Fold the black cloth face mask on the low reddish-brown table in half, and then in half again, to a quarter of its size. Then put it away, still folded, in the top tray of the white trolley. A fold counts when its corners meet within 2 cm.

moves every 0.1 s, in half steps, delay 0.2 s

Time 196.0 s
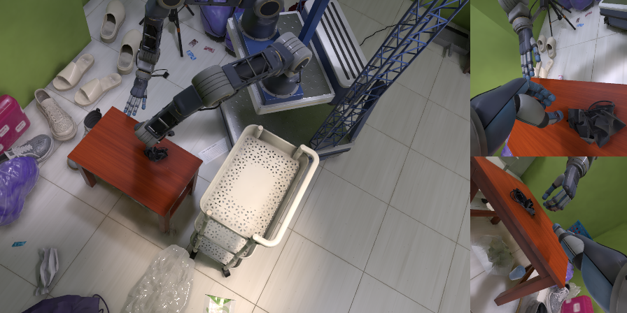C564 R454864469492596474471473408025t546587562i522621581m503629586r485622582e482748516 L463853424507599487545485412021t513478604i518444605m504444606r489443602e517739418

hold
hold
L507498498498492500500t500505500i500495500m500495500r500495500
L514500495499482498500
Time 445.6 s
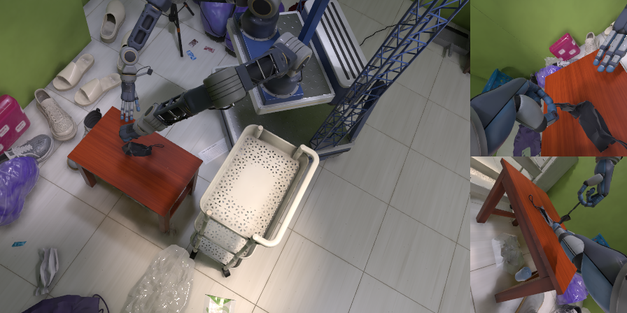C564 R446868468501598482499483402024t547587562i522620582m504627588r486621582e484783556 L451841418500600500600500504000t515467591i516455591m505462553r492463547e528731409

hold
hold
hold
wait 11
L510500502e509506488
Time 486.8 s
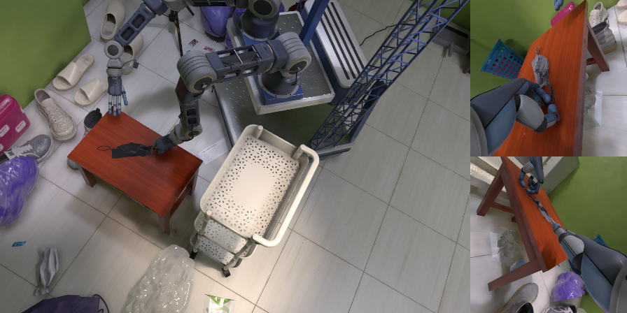C564 R432867473501598482504482402024t547587562i522620582m504627588r486621582e484785549 L482872423499600500595501531000t515467591i515448591m505463562r492466555e508745431

Rm500502497 Lt500497500
Lt500497500
L502502500t500496500
Lt500496500
Rm500502497 Lt500498499
Lt500498498i500503499m500500499r500500499
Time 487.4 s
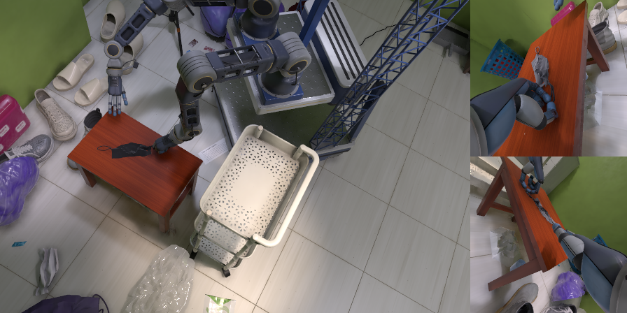C564 R432867473501598482504482402024t547587562i522620582m504627588r486621582e484785549 L482872423500600500595500531000t515462591i515448591m505463562r492466555e508745431

Lt500497498i500505499m500500497r500500497
hold
Lm500500497
Lm500500497r500500498
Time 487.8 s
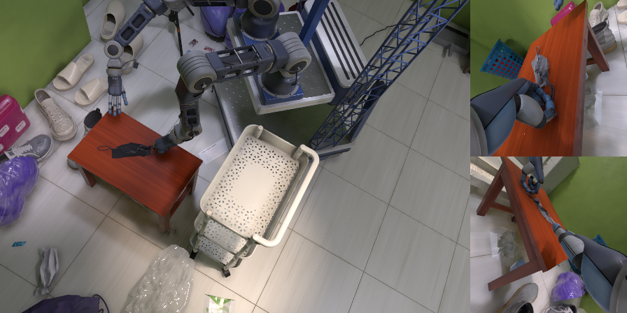C564 R432867473501598482504482402024t547587562i522620582m504627589r486621582e484785549 L482872423500600500595500531000t515461590i515450591m506463561r492466553e508745431

Lr500500498
Li501504499m500500497r500500498
Lr500500498
Lm500500498r500499498
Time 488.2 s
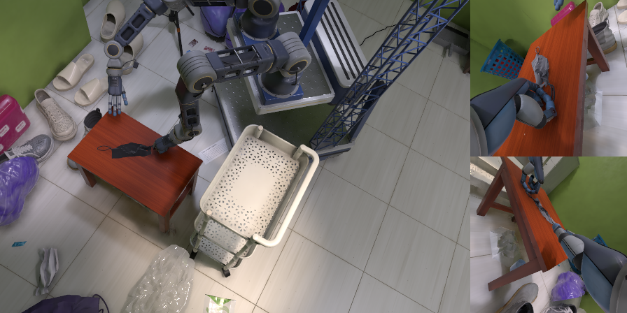C564 R432867473501598482504482402024t547587562i522620582m504627589r486621582e484785549 L481872423500600500595500531000t515461590i515450591m506463556r492466551e508745431

Lt500497498m500500498
Lr500499499
Lr500499499
L502498500500500500500
L503498503
L505498503500502498500
L503494503500504498500
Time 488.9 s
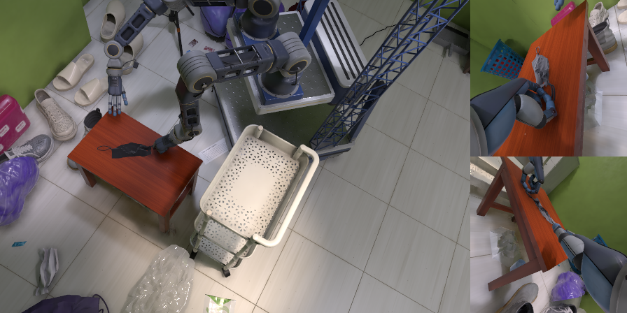C564 R432867473501598482504482402024t547587562i522620582m504627589r486621582e484785549 L482872423499600500595501531000t515461590i516450591m506463554r492465548e508745431

L501488502500506498500
L499484504500508500500
L497482503500510500500
L498486501500508500500
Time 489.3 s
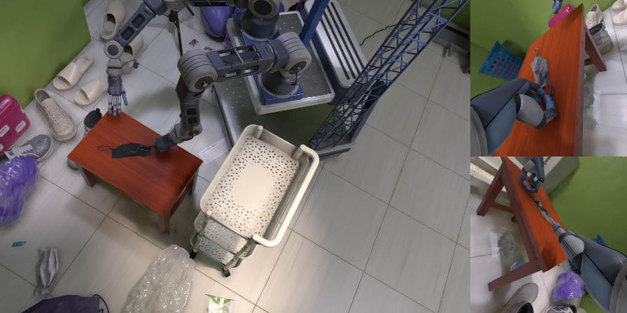C564 R432867473501598482504482402024t547587562i522620582m504627588r486621582e484785549 L482870424501600500596499527000t515461590i516450591m506463554r492465548e508742431

L500488500500506500500
hold
L500496500
hold
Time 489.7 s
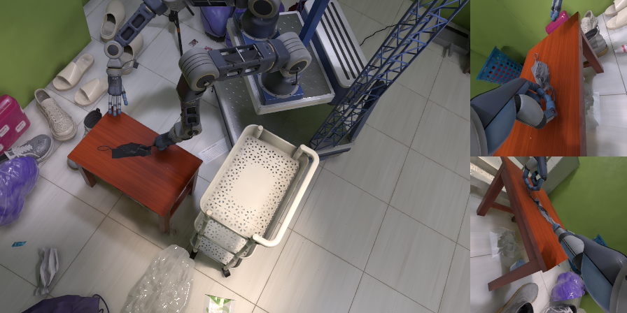C564 R432867473501598482504482402024t547587562i522620582m504627588r486621582e484785549 L482868424501600500598499522000t515461590i516450591m506463554r492465548e509740430

hold
R489496510502502500500 L498490501500502502500
R477496519504506501500 L491480502500504502500
R467494527504508501500 L487470503500506500500
R462494530504510499500 L485464503500508500500
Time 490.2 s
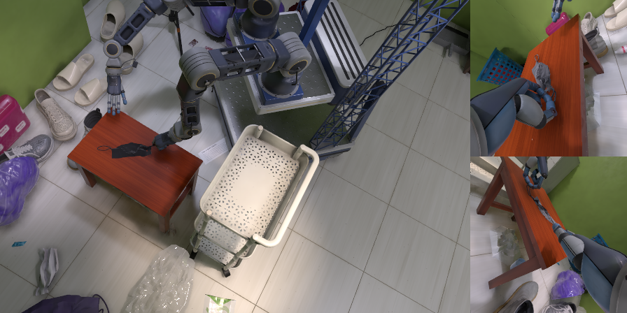C564 R429867475500599483502483401024t547587562i522620582m504627588r486621582e484785549 L481866424500600500598500520000t515461590i516450591m506463554r492465548e510738430

R465494526504508499500 L483462502500508502500
R475496519504506501500 L481464502
R487496509 L478466499500502500500
L476466498
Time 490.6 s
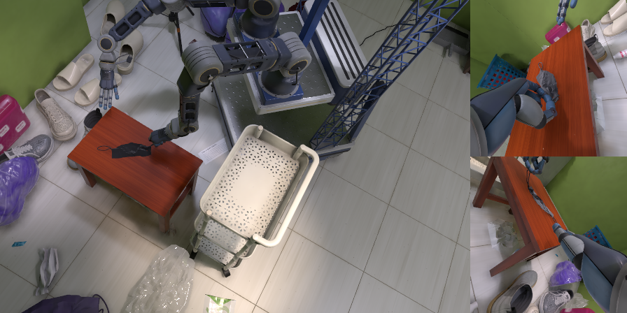C564 R422866481500599486496486401024t547587562i522620582m504627588r486621582e483785547 L477858425500600500599500516000t515461590i516450591m506463554r492465548e512731431

L476466496
R502498500 L474468496
L470470495
L470474495
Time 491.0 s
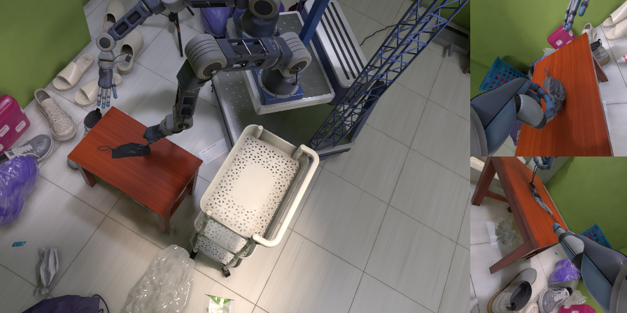C564 R422866481499599487496487401024t547587562i522620582m504627588r486621582e483785547 L471851424500600500599500515000t515461590i516451591m506463554r492465548e513726432

L468476496
L466478496
L466480496
L465482494
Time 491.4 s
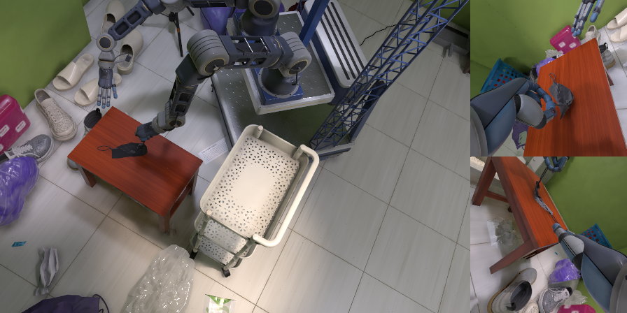C564 R422866481499599487496487401024t547587562i522620582m504627588r486621582e483785547 L464846423500600500599500515000t515461590i516451591m506463554r492465548e514723433

L462486495
L462488495
L464490495
L462494495
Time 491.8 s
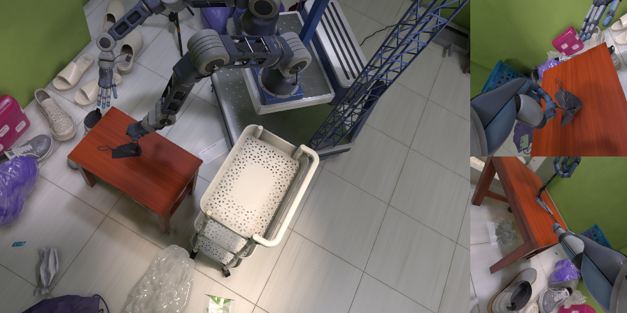C564 R422866481499599487496487401024t547587562i522620582m504627588r486621582e483785547 L455844422500600500599500515000t515461590i516451591m506463554r492465548e514723433

L462498495
Rm500502497 L462500495
L462502495
L462504495
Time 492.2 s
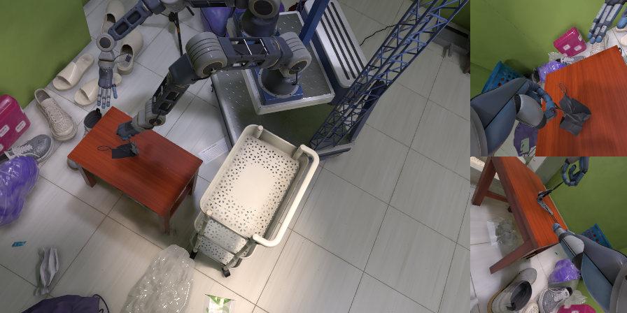C564 R422866481499599487496487401024t547587562i522620582m504627588r486621582e483785547 L447843420500600500599500515000t515461590i516451591m506463554r492465548e513726432

L462506495
Rm500502497 L465510494
L464514495
L466516496
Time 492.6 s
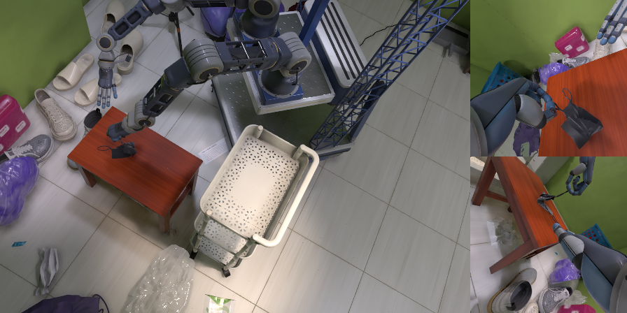C564 R422866481499599487496487401024t547587562i522620582m504627588r486621582e483785547 L438845419500600500599500515000t515461590i516451591m506463554r492465548e511733431

L466518496
L468520494
L470522495
L472524495
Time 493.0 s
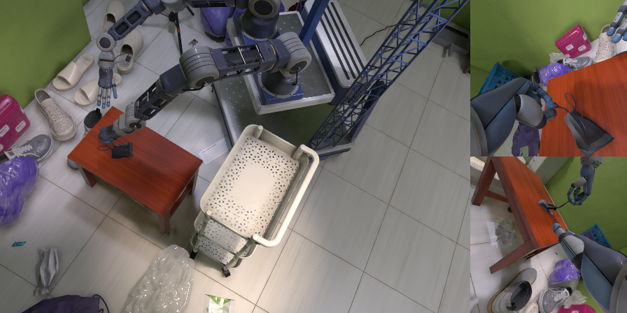C564 R422866481499599487496487401024t547587562i522620582m504627589r486621582e483785547 L431850418500600500599500515000t515461590i516451591m506463554r492465548e509741431

L474528496
L476528498
L478528497
L482530498
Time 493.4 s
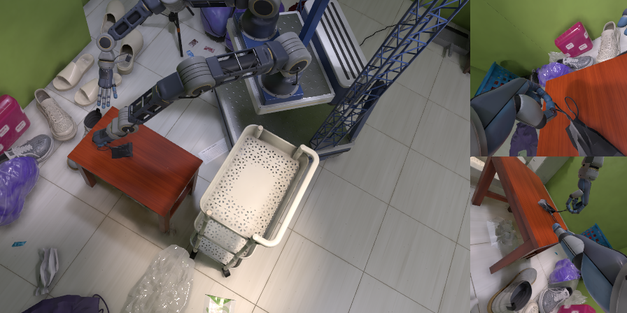C564 R422866481499599487496487401024t547587562i522620582m504627589r486621582e483785547 L425856417500600500599500515000t515461590i516451591m506463554r492465548e507752430

L486526499
L488524497
L490522498
L492522498
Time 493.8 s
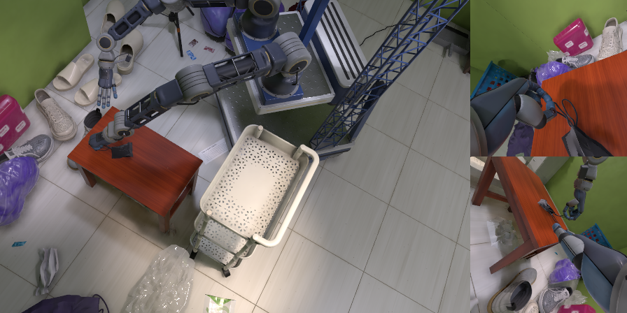C564 R422866481499599487496487401024t547587562i522620582m504627589r486621582e483785547 L421862417500600500599500515000t515461590i516451591m506463554r492465548e507762430

L492522498
L493522496
L495518497
L497512497
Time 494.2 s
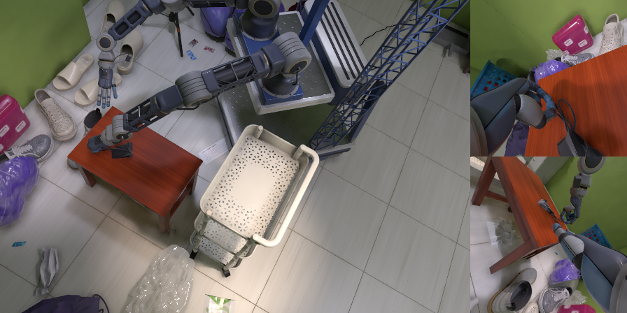C564 R422866481499599487496487401024t547587562i522620582m504627589r486621582e483785547 L419868416500600500599500515000t515461590i516451591m506463554r492465548e507770431

hold
hold
L502498500
hold
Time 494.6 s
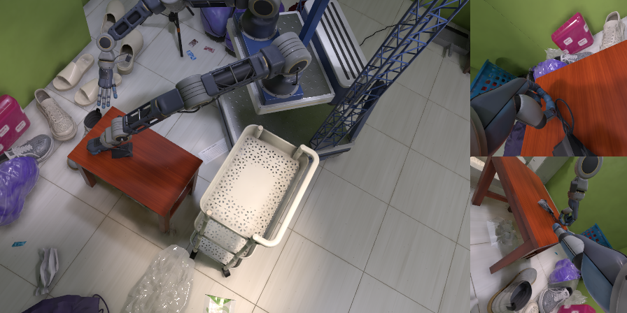C564 R422866481499599487496487401024t547587562i522620582m504627588r486621582e483785547 L419870416500600500599500515000t515461590i516451591m506463554r492465548e507773431

hold
L500498502500502500500
L499498506500506500500
L500500508500508500500
L500500510502508500500
L500502508502508500500
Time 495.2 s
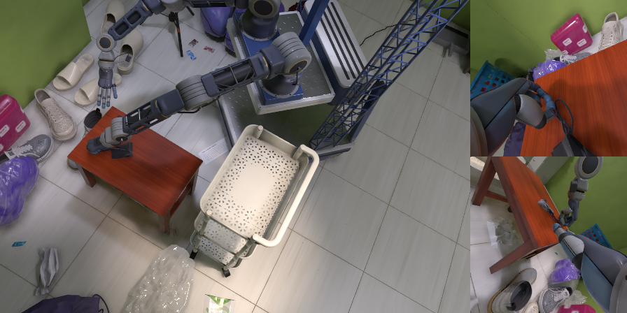C564 R422866481499599487496487401024t547587562i522620582m504627588r486621582e483785547 L418870416500600500599500512000t515461590i516451591m506463554r492465548e508774430

L498502508500508502500
L499502506
L501504502500502500500
hold
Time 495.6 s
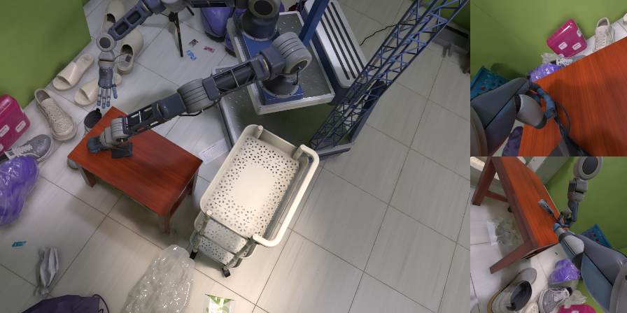C564 R422866481499599487496487401024t547587562i522620582m504627588r486621582e483785547 L418871418499600500600501507000t515461590i516451591m506463554r492465548e509776429

L502502500
hold
hold
hold
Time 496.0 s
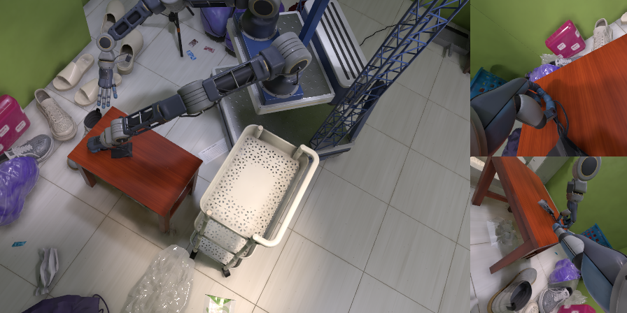C564 R422866481499599487496487401024t547587562i522620582m504627588r486621582e483785547 L418872418500600500600500506000t515461590i516451591m506463554r492465548e509778429

Lt500501499i500502499m500500502r500500502
Lt499508500i499499500m500500505r500501505
Lt499512500i499496500m500500505r500500505
Lt499511501m500500505r500501505
Lm500499503
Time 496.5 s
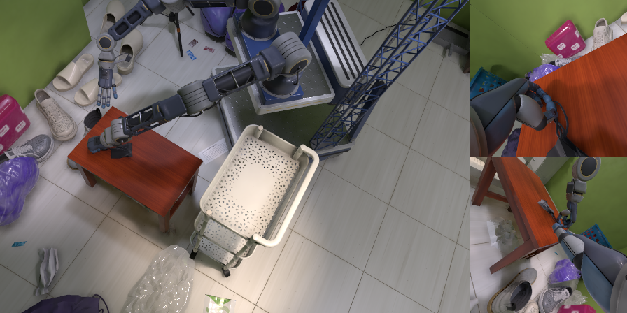C564 R422866481499599487496487401024t547587562i522620582m504627588r486621582e483785547 L418872418500600500600500506000t514467590i515450591m506463558r492465552e509778429

Li499498501m500500502r500501502
Li500498501m500500502
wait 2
Lt501500500
L500498500
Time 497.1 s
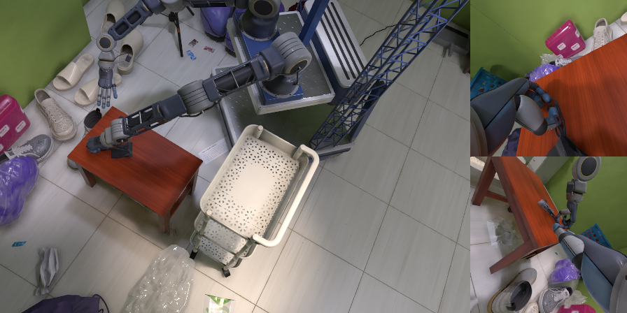C564 R422866481499599487496487401024t547587562i522620582m504628588r486621582e483785547 L418872418500600500600500506007t514474591i515446592m506463562r492466555e509778429

Rm500502497 L498500500
L498502500
L498504501
Rm500502497 Li499499501
L500504502
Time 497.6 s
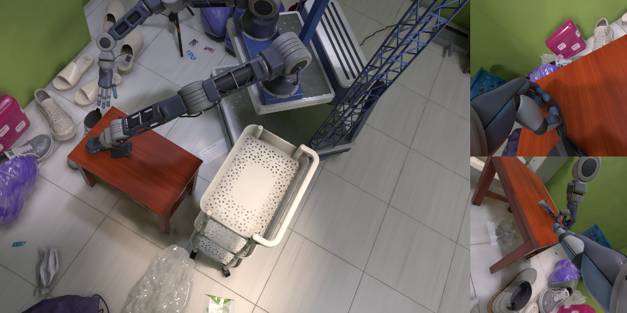C564 R422866481499599487496487401024t547587562i522620582m504627588r486621582e483785547 L417872418500600500600500506006t515474591i515447591m506463562r492466555e509779430

hold
Rm500502497
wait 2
L501506502499500496500i499497502
L501506504500500492500
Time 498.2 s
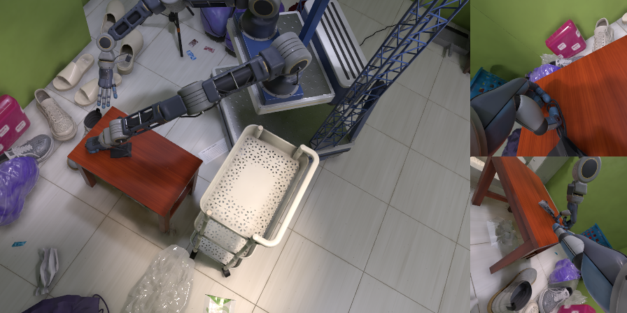C564 R422866481499599487496487401024t547587562i522620582m504627589r486621582e483785547 L417872418500600500600500506006t515475590i515448591m506463562r492466555e509780430

L501508504500500490500
L503508505500500490500t499500500
Li498495503
L505508505
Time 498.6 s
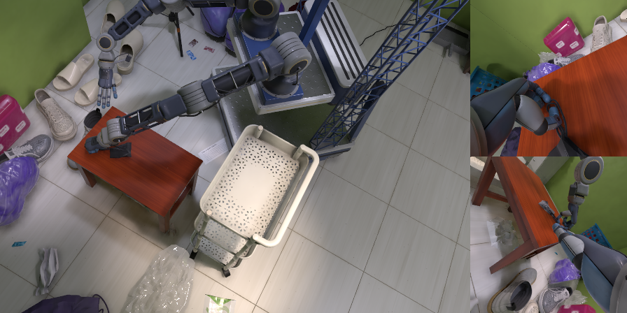C564 R422866481499599487496487401024t547587562i522620582m504627589r486621582e483785547 L416872418505600500600495507006t515475590i515449590m506463562r492466555e508784434

Li498494504
hold
Lt500495500i499501503
L505506505i500502502
L505504505i500503501
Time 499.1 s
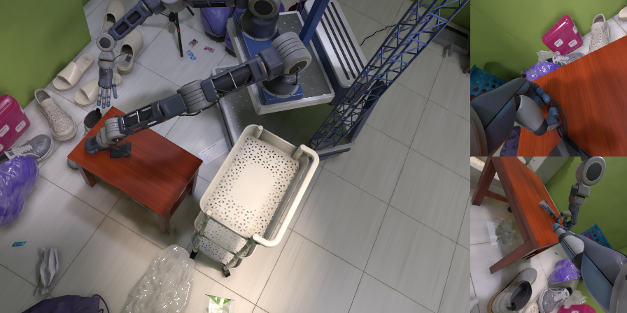C564 R422866481499599487496487401024t547587562i522620582m504627589r486621582e483785547 L416872418506600500600494507005t514474590i515449590m506463562r492466555e508785434

L505504503t500497500i500504501
L505502503t500497500
Li500503501
Lt500497500i500503501
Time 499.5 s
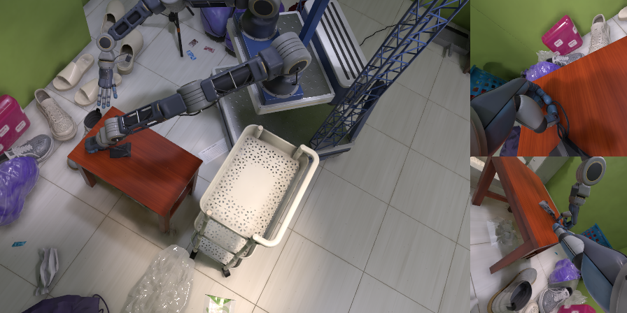C564 R422866481499599487496487401024t547587562i522620582m504627589r486621582e483785547 L416872419507600500600493506000t514469590i516454590m506463562r492466555e508784434

Lt500496500i500503501
Li500503501
Lt501495500i500499501
Lt500497498i500502499
Lt501495496i501504498m500500497r500500498
hold
Lt501495497r500500497
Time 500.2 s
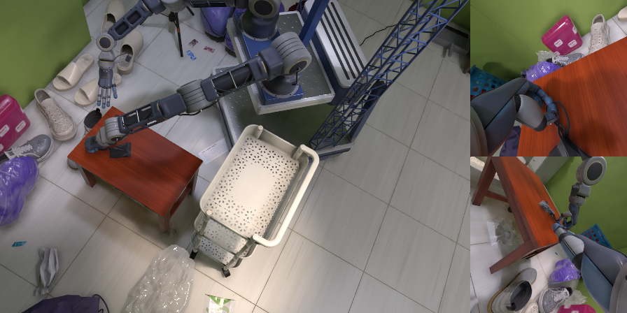C564 R422866481499599487496487401024t547587562i522620582m504627589r486621582e483785547 L416872419507600500600493506000t514467591i516456591m506463561r492466554e508784434

Lm500500497
Lr500500498
Lm500500497r500500498
Lm500500497r500500498
Lr500500498
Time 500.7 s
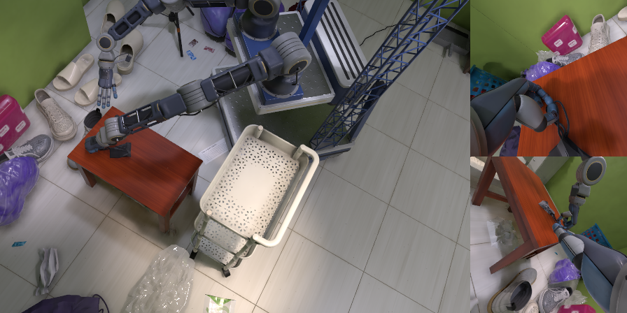C564 R422866481499599487496487401024t547587562i522620582m504627588r486621582e483785547 L416872419507600500600493506000t515467591i516456591m506463557r492466551e508784434

L502498500r500499498
Lm500500499
L506498501
L506492501r500499499
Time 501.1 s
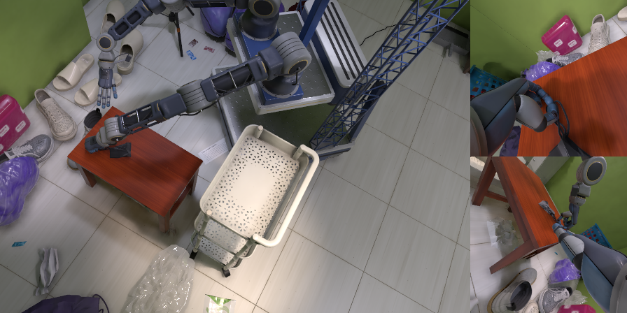C564 R422866481499599487496487401024t547587562i522620582m504627588r486621582e483785547 L416872419507600500600493506000t515467591i516456591m506463555r492465549e508784434

L506488501
L504482501499498504500
L506480499501496506500
L508478500501496506500
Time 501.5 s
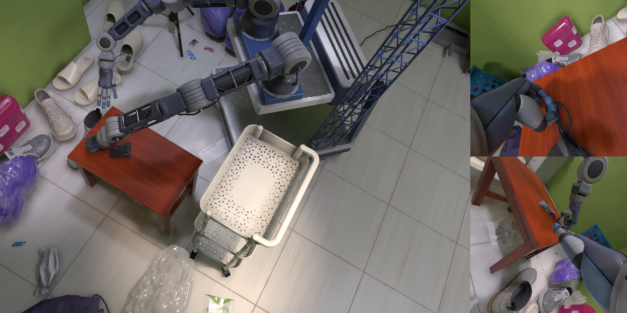C564 R422866481499599487496487401024t547587562i522620582m504627588r486621582e483785547 L417870419506600500600494507000t515467591i516456591m506463554r492464548e508779432

L508480500499496506500
L508484502499498506500
L506488501
hold
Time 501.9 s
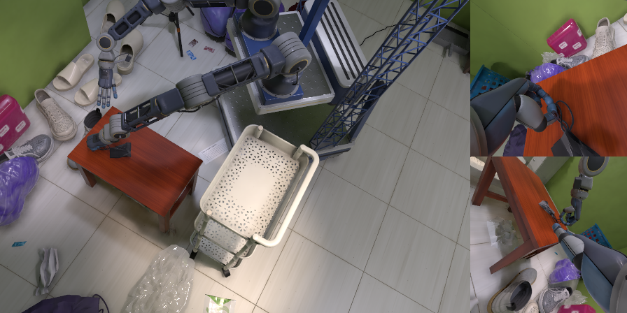C564 R422866481499599487496487401024t547587562i522620582m504627588r486621582e483785547 L419867419501600500600499509000t515467591i516456591m506463554r492464548e507769430

hold
hold
L500502500
Rm500502497 L500506500
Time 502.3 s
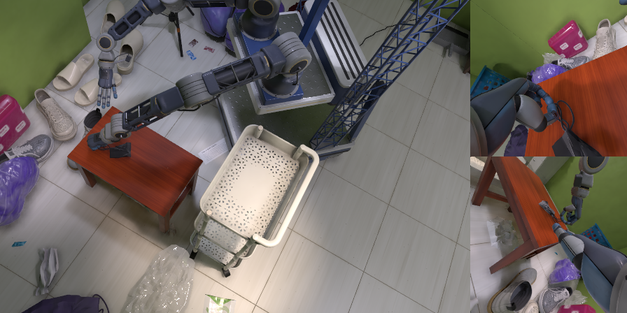C564 R422866481499599487496487401024t547587562i522620582m504627588r486621582e483785547 L419866419501600500600499509000t515467591i516456591m506463554r492464548e507768429

L499510498501498502500
L497512497
L497516497
L497514497
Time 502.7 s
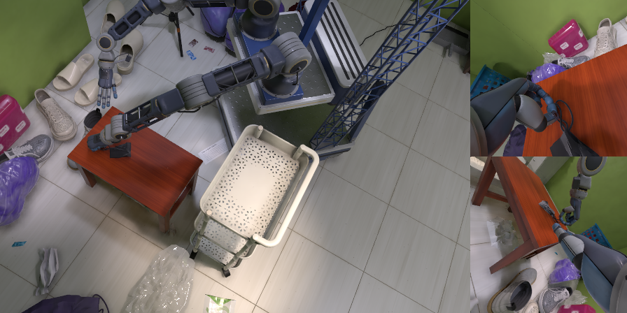C564 R422866481499599487496487401024t547587562i522620582m504627588r486621582e483785547 L418869418500600501599500510000t515467591i516456591m506463554r492464548e508772430

L499512498
L499506498
hold
L500498500
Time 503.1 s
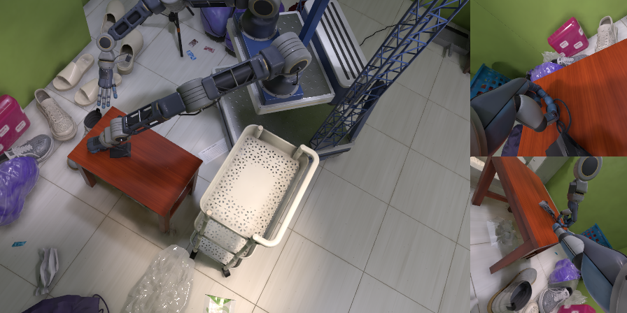C564 R422866481499599487496487401024t547587562i522620582m504627588r486621582e483785547 L418872418500600501599500510000t515467591i516456591m506463554r492464548e508777430

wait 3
Lt500498498i499500499m500500502r500500502
Lt500503499i499495500m500500505r500501504
Lt500507500i499491501m499499506r500502507
Lt500508500i499491501m499500506
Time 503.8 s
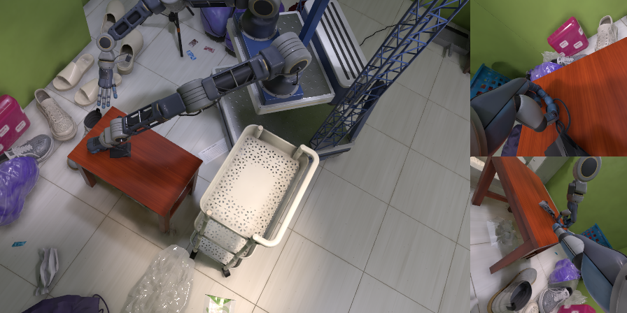C564 R422866481499599487496487401024t547587562i522620582m504627588r486621582e483785547 L417872418500600500599500510000t514467591i516455591m506463555r492465549e508778430

Li499495500m500501503
Lm500500501
Lm500500501
hold
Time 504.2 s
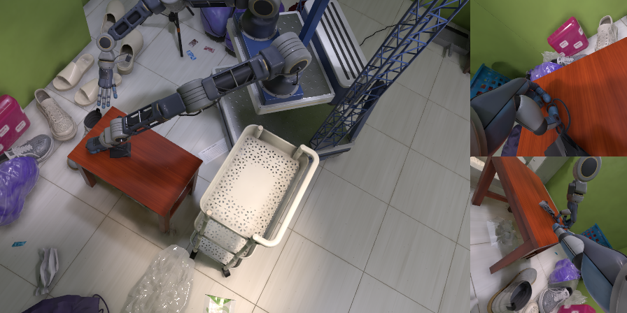C564 R422866481499599487496487401024t547587562i522620582m504627588r486621582e483785547 L417872418500600500599500510007t514475590i515447591m505463562r492466555e508778430

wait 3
L502496500
L502492500
L500486500
L498480500
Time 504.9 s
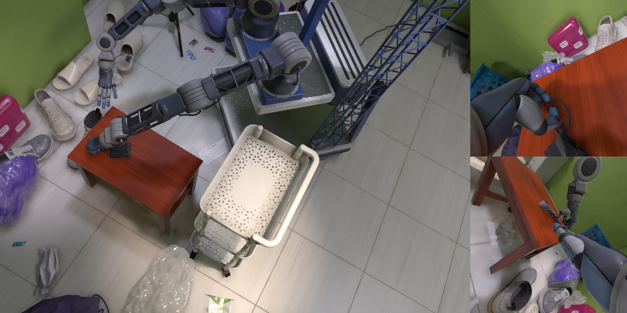C564 R422866481499599487496487401024t547587562i522620582m504627588r486621582e483785547 L418871418500600501599500510007t514475590i515446591m505463562r492466555e508777430

L498476501
L500474502
L501470502498498501500
L510458500498488500500
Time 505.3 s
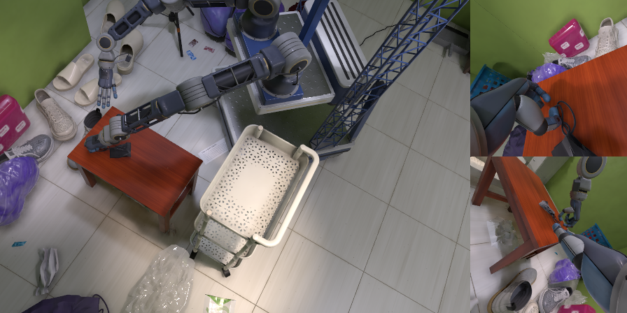C564 R422866481499599487496487401024t547587562i522620582m504627588r486621582e483785547 L417867418500600500599500510007t514475590i515446591m505463562r492466555e508772430

L519444498500478500500
L528442496500472500500
L532450495500468500500
L524466495500466500500
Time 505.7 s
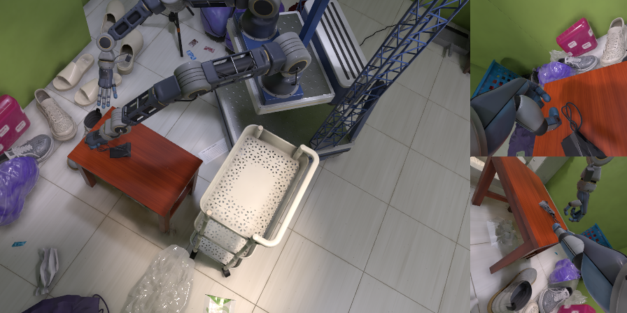C564 R422866481499599487496487401024t547587562i522620582m504627588r486621582e483785547 L421856418500600500597500524007t514475590i515446591m505463562r492466555e504754436

L515482497500464500500
L511492498500464500500
L511492498500462500500
L511494498499462498500
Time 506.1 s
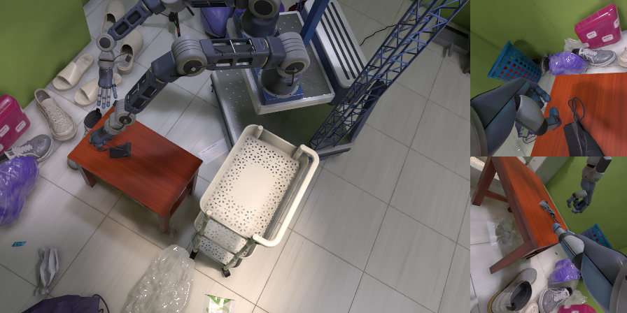C564 R422866481499599487496487401024t547587562i522620582m504627588r486621582e483785547 L424852417499600500587501549007t514475590i515446591m505463562r492466555e501747451

L510494500499464498500
L513494499500464500500
L513494499500462502500
L513494499498462500500
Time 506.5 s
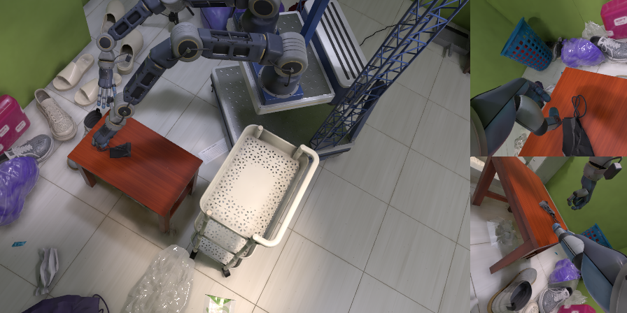C564 R422866481499599487496487401024t547587562i522620582m504627588r486621582e483785547 L427851416500600500570500572007t514475590i515446591m505463562r492466555e498750465

L515496499498464500500
L515496499500464500500
L515496499500462500500
L513496499500462500500
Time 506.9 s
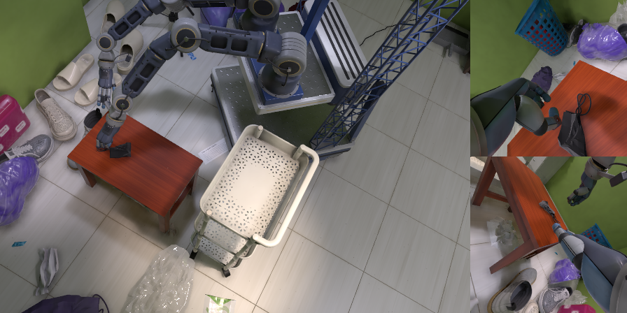C564 R422866481499599487496487401025t547587562i522620582m504628588r486621582e483785547 L430850416499600500546500589007t514475590i515446591m505463562r492466555e498755475

L513496499500464500500
Rm500501498 L513496499500464500500
L515496497500462500500
Rm500502497 L515496497500462500500
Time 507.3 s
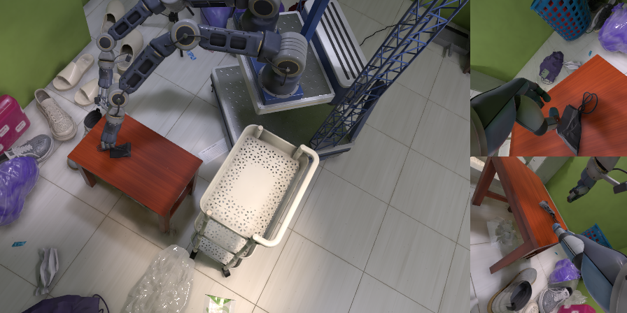C564 R422866481499599487496487401024t547587562i522620582m504627588r486621582e483785547 L432849416499600500519500598007t514475590i515446591m505463562r492466555e498760479

Rm500502497 L513494499498464500500
L511496498500472498500
L508496500500480500500
L504496499500490500500
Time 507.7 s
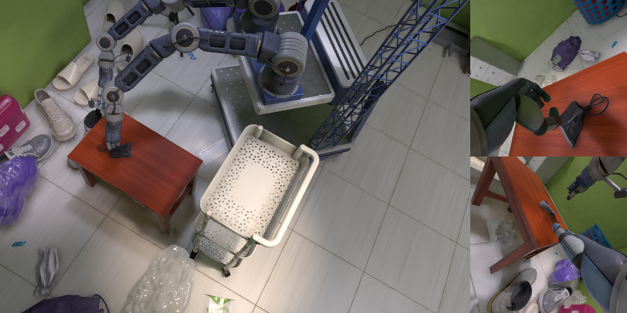C564 R422866481499599487496487401024t547587562i522620582m504626589r486621582e483785547 L435849416500600500493500600007t514475590i515446591m505463562r492466555e498764478

hold
hold
L502498500500500500500
hold
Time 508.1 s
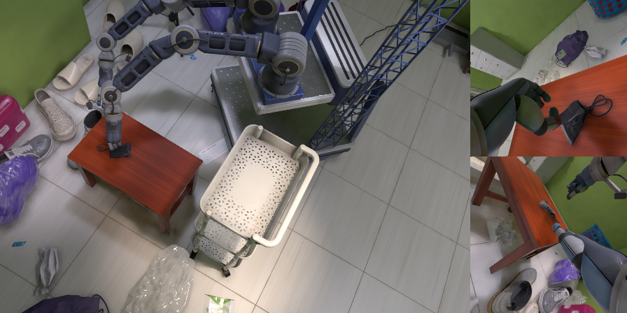C564 R422866481499599487496487401024t547587562i522620582m504626589r486621582e483785547 L435849415500600500489500599007t514475590i515446591m505463562r492466555e498765477

Lt500502504i499496505m500500503r500500501
Lt500512511i498486512m499496519r500501511
Lt501525514i500474513m498476537r499491533
Lt499529509i502472507m499456537r497460545
Lt499523502i503483501m499456522r498446533
Lt498512499i504491499m500469506r499459513
